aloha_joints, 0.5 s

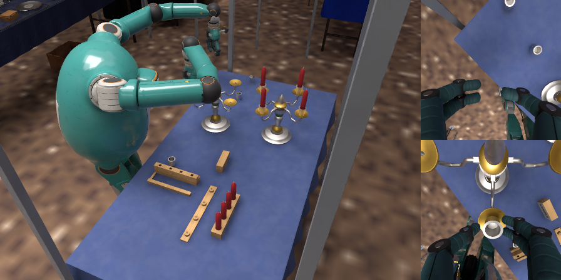R joints 91 33 -67 109 -90 95 -18, 347 9 988, 0 0 -100, 39 -92 0, 37, tips 0 -27 145, 12 27 147, -12 27 147. L joints 76 65 -60 69 -91 92 -63, 545 389 966, 0 0 -100, 12 -99 0, 30, tips 0 24 129, 12 -23 130, -12 -23 130. Torso joints 487. Base. Camera 98 -1309 1883, 18 73 -66, 97 -25 -2
[1.322, 1.138, -1.056, 1.211, -1.596, 1.602, -1.096, 0.24, 0.000, 0.024, 0.129, 0.012, -0.023, 0.130, -0.012, -0.023, 0.130, 1.584, 0.568, -1.164, 1.910, -1.564, 1.665, -0.317, 0.29, 0.000, -0.027, 0.145, 0.012, 0.027, 0.147, -0.012, 0.027, 0.147, 0.487, 0.000, 0.000, 0.000]

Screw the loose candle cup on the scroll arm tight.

[1.323, 1.138, -1.055, 1.212, -1.596, 1.602, -1.096, 0.24, 0.000, 0.024, 0.129, 0.012, -0.023, 0.130, -0.012, -0.023, 0.130, 1.580, 0.575, -1.161, 1.920, -1.564, 1.666, -1.406, 0.29, 0.000, -0.027, 0.145, 0.012, 0.027, 0.147, -0.012, 0.027, 0.147, 0.487, 0.000, 0.000, 0.000]
